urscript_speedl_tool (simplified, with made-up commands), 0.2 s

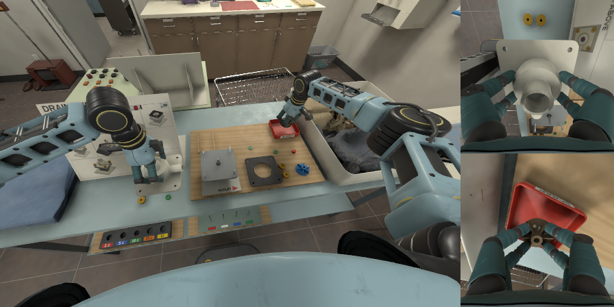R 268 505 550, 2 98 21, -84 12 -53, 19, tips 19 -17 129, 19 18 130, -19 17 130, -19 -21 131. L -226 410 232, 0 100 0, -15 0 99, 60, tips 19 38 125, 19 -38 126, -19 -38 123, -19 38 123. Base. Head -9 54. Camera 580, 0 82 58, 100 0 0

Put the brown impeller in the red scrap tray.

right: speedl(in_tool([-0.001, 0.004, 0.000, 0.00, 0.00, 0.00]), a=5)
right: rq_move(246)
right: set_thumb([-0.001, -0.004, 0.005])
right: set_index([0.000, 0.000, 0.000])
right: set_middle([-0.005, -0.006, -0.001])
right: set_ring([0.000, 0.000, 0.000])
left: speedl(in_tool([0.000, 0.000, 0.000, 0.00, 0.00, 0.00]), a=5)
left: rq_move(154)
left: set_thumb([0.000, 0.000, 0.000])
left: set_index([0.000, 0.000, 0.000])
left: set_middle([0.000, 0.000, 0.000])
left: set_ring([0.000, 0.000, 0.000])
set_base([0.000, 0.000, 0.00])
set_head([0.00, 0.00])
